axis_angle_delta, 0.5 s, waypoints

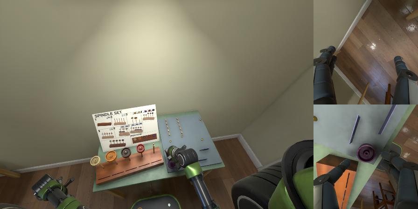R 344 -148 888, 0 0 -100, -87 -50 0, 68, tips 0 -43 145, 12 42 147, -12 42 147. L 322 558 741, 30 29 -91, -71 -57 -42, 126, tips 0 75 145, 12 -74 147, -12 -74 147. Base. Head -9 49. Camera 108 -11 1716, 65 -10 -75, -15 -99 0

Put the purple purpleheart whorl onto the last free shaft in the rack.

right position: 0.0 -0.2 -4.9; rotation: 0.84 0.09 -0.54 0.3; thumb: 0.0 0.0 0.0; middle: 0.0 0.0 0.0
left position: 0.0 0.0 0.0; rotation: 0.95 0.31 -0.02 0.1
base: 0.0 0.0 0.0
